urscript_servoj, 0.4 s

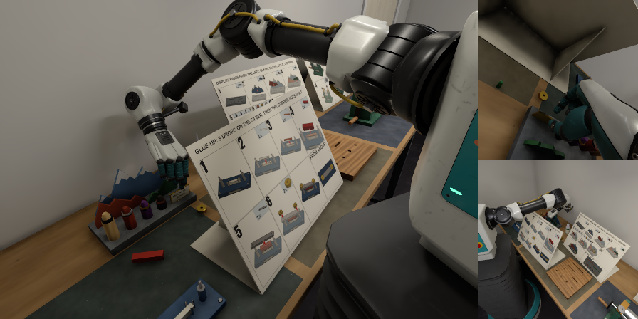R joints -48 107 68 -23 83 26, 322 -486 951, 7 12 -99, -38 92 9, 4, tips 15 33 124, 15 61 126, 7 43 74, -10 40 66, -22 39 60. Torso joints 361. Base. Camera 357 85 1345, -29 -80 -52, -93 36 -4
servoj([-0.8346, 1.8697, 1.1811, -0.4031, 1.4549, 0.4464])
rq_move(243)
set_thumb([0.015, 0.033, 0.124])
set_index([0.015, 0.061, 0.126])
set_middle([0.007, 0.043, 0.074])
set_ring([-0.010, 0.040, 0.066])
set_little([-0.022, 0.039, 0.060])
set_torso([0.361])
set_base([0.000, 0.000, 0.0000])

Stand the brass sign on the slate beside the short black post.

servoj([-0.5074, 1.7695, 1.2659, -0.6732, 1.5589, 0.6433])
rq_move(189)
set_thumb([0.015, 0.019, 0.124])
set_index([0.015, 0.074, 0.126])
set_middle([0.007, 0.044, 0.074])
set_little([-0.021, 0.039, 0.060])
set_base([0.000, 0.000, -0.0001])
